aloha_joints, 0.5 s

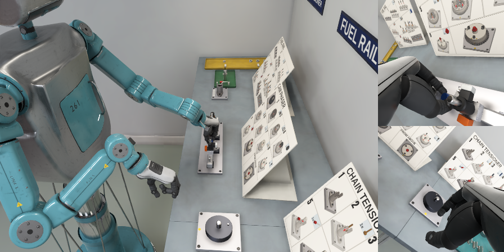R joints 12 25 -30 127 6 -91 38, 400 -171 1022, 0 0 -100, 100 0 0, 22, tips 15 21 124, 15 73 125, 6 43 74. L joints 35 12 -42 77 -6 -95 88, 516 207 937, -1 -1 -100, -57 -82 1, 5, tips 15 -32 124, 16 -61 126, 6 -44 75. Torso joints 472. Base. Camera 579 -750 1704, -13 80 -58, 99 12 -6
[0.607, 0.218, -0.737, 1.347, -0.112, -1.658, 1.536, 0.05, 0.015, -0.032, 0.124, 0.016, -0.061, 0.126, 0.006, -0.044, 0.075, 0.208, 0.439, -0.522, 2.218, 0.102, -1.591, 0.663, 0.22, 0.015, 0.021, 0.124, 0.015, 0.073, 0.125, 0.006, 0.043, 0.074, 0.472, 0.000, 0.000, 0.000]

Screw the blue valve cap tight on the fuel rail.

[0.565, 0.515, -0.841, 1.572, 0.201, -1.203, 0.986, 0.00, 0.017, -0.051, 0.118, 0.018, -0.047, 0.120, 0.006, -0.044, 0.070, 0.208, 0.439, -0.522, 2.216, 0.103, -1.590, 0.663, 0.23, 0.015, 0.022, 0.124, 0.015, 0.073, 0.125, 0.006, 0.043, 0.075, 0.472, 0.000, 0.000, 0.000]
